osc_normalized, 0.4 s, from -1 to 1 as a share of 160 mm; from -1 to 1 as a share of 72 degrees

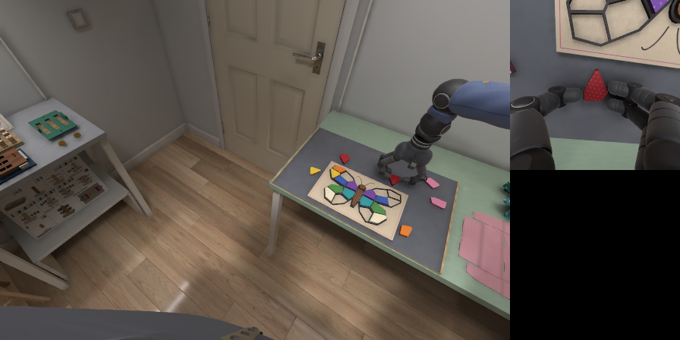R 888 -212 18, 0 2 -100, 12 99 2, 37, tips 0 -31 158, 15 29 160, -15 29 160. Camera 130 28 722, 60 29 -75, 43 -90 -1

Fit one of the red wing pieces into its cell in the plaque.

[0.001, -0.001, -0.016, 0.000, 0.000, 0.000, 0.51, 0.000, 0.000, 0.000, 0.000, 0.000, 0.000, 0.000, 0.000, 0.000]
